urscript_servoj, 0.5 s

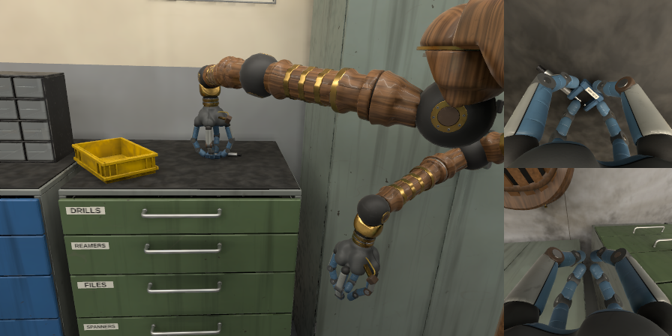R joints -15 68 -109 99 54 -74 78, 336 299 680, 12 12 -99, 70 70 17, 20, tips 0 -20 179, 20 0 179, 0 20 179, -19 0 179. L joints 50 96 -109 37 112 -84 -26, 789 700 971, 1 -5 -100, -98 17 -2, 43, tips 0 26 179, 37 0 179, 0 -37 179, -40 0 179. Torso joints 274. Camera -518 647 1344, 95 -7 -31, -6 -100 3
servoj([-0.2543, 1.1880, -1.8941, 1.7333, 0.9501, -1.3002, 1.3648]) # right
rq_move(228) # right
set_thumb([0.000, -0.020, 0.179]) # right
set_index([0.020, 0.000, 0.179]) # right
set_middle([0.000, 0.020, 0.179]) # right
set_ring([-0.019, 0.000, 0.179]) # right
servoj([0.8792, 1.6841, -1.9066, 0.6412, 1.9568, -1.4618, -0.4543]) # left
rq_move(199) # left
set_thumb([0.000, 0.026, 0.179]) # left
set_index([0.037, 0.000, 0.179]) # left
set_middle([0.000, -0.037, 0.179]) # left
set_ring([-0.040, 0.000, 0.179]) # left
set_torso([0.274])

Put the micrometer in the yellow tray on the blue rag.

servoj([-0.2545, 1.1879, -1.8938, 1.7324, 0.9507, -1.3000, 1.3641]) # right
set_ring([-0.020, 0.000, 0.179]) # right
servoj([0.8769, 1.6827, -1.9070, 0.6368, 1.9569, -1.4625, -0.4563]) # left
rq_move(228) # left
set_thumb([0.000, 0.007, 0.168]) # left
set_index([0.007, 0.000, 0.165]) # left
set_middle([0.000, -0.006, 0.164]) # left
set_ring([-0.010, -0.001, 0.165]) # left
